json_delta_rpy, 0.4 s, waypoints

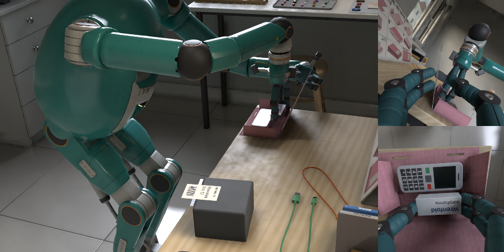R 553 11 43, 0 1 -100, -4 100 1, 65, tips 0 -44 146, 12 38 147, -12 38 147. L 591 157 82, 20 -93 31, -88 -3 48, 19, tips 0 19 145, 12 -17 147, -12 -17 147. Base. Camera 915 -1310 725, -39 79 -47, 91 41 -8

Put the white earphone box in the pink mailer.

{"right": {"position": {"x": -1.5, "y": 3.6, "z": -9.7}, "grip": 0.40, "thumb": {"thumb_x": 0.0, "thumb_y": 10.1, "thumb_z": -0.7}, "index": {"index_x": 0.0, "index_y": -8.9, "index_z": -1.0}, "middle": {"middle_x": 0.0, "middle_y": -8.4, "middle_z": -0.8}}, "left": {"thumb": {"thumb_x": 0.0, "thumb_y": 0.8, "thumb_z": 0.0}, "index": {"index_x": 0.0, "index_y": 0.4, "index_z": -0.1}, "middle": {"middle_x": 0.0, "middle_y": -0.1, "middle_z": -0.1}}, "base": {"forward": -0.1, "left": 0.0, "turn_left": 0.0}}
